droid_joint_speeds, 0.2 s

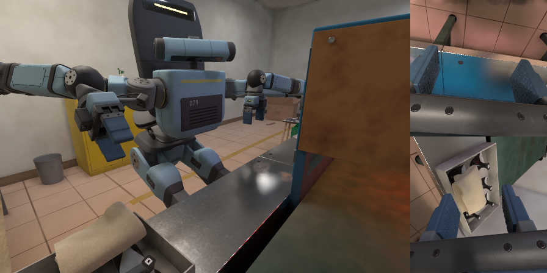R joints 69 115 -65 134 -102 45 -59, 411 -545 929, 73 0 -68, 68 1 73, 57. L joints 89 29 -79 131 -84 98 -77, 361 80 879, 0 0 -100, 0 100 0, 94. Torso joints 79. Camera 794 -700 1060, -65 70 -29, 73 68 -1

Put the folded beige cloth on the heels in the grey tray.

done
